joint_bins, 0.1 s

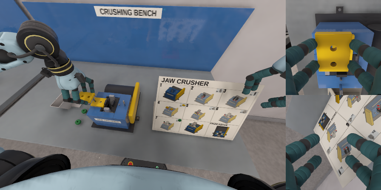R joints 144 80 -108 120 117 -116 15, 331 -332 314, 0 -1 -100, 87 49 0, 36, tips 19 -26 131, 19 26 131, -19 26 131, -19 -26 131. L joints -40 105 59 131 -70 97 50, 344 272 222, 0 1 -100, 100 -6 0, 42, tips 18 29 130, 19 -29 131, -19 -29 131, -19 30 131. Torso joints 631. Camera 127 7 543, 60 5 -80, 9 -100 0

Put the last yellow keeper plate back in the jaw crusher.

128 129 128 129 127 129 128 84 128 128 128 128 128 128 128 128 128 128 128 128 120 138 134 127 129 122 136 63 128 128 128 128 128 128 128 128 128 128 128 128 130
